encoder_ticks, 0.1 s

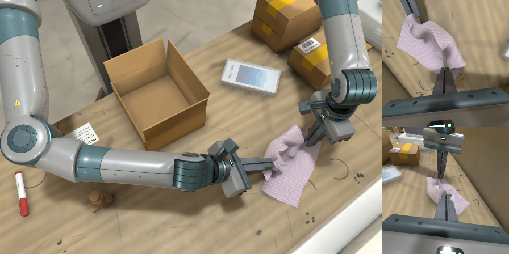R joints 73 24 -83 76 110 -35 -42, 759 70 78, 23 82 -53, 96 -28 0, 2. L joints 95 24 -110 59 -76 77 -77, 772 231 50, 0 0 -100, -94 34 0, 3. Torso joints 664. Camera 885 -258 809, -40 27 -88, 57 82 -1
2884,2320,1103,2908,3296,1647,1572,2,3129,2318,791,2723,1178,2920,1176,3,664

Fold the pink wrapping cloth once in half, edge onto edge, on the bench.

2884,2320,1104,2908,3297,1647,1572,0,3131,2322,790,2732,1174,2917,1183,6,664
